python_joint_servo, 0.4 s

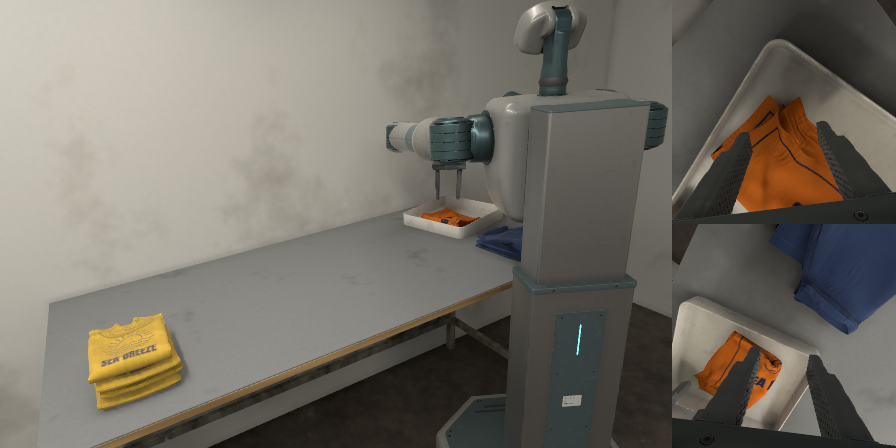R joints 90 22 -83 131 82 -92 51, 451 -10 221, 19 13 -97, -83 54 -9, 50. L joints 83 13 -93 62 85 -84 -138, 742 86 77, 0 3 -100, -11 -99 -3, 70. Torso joints 722. Base. Camera -1105 536 665, 94 1 -34, -2 -100 -8
right.servo_j([1.563, 0.381, -1.441, 2.294, 1.424, -1.612, 0.898])
right.gripper.move(0.050)
left.servo_j([1.450, 0.236, -1.625, 1.076, 1.484, -1.459, -2.400])
left.gripper.move(0.070)
torso.move(0.722)
base.move(0.000, 0.000, 0.000)

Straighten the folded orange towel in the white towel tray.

left.servo_j([1.477, 0.271, -1.610, 1.151, 1.494, -1.494, -2.305])
